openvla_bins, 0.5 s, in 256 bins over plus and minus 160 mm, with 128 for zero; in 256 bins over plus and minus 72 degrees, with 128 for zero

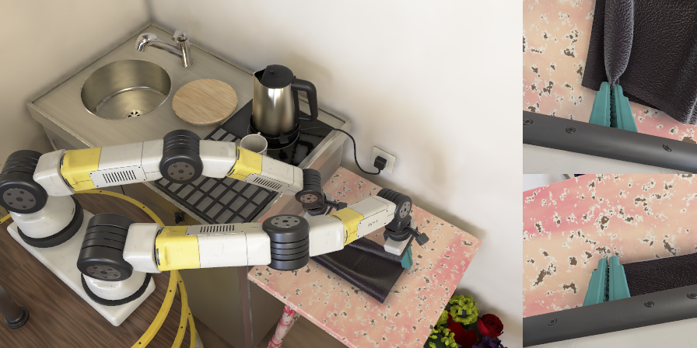R 424 259 1505, 32 69 65, -56 69 -46, 3. L 200 170 1591, 29 52 80, -54 78 -32, 4. Camera 2089, -1 -64 -77

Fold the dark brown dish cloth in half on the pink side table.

128 127 128 128 128 128 1 128 128 128 128 128 128 0
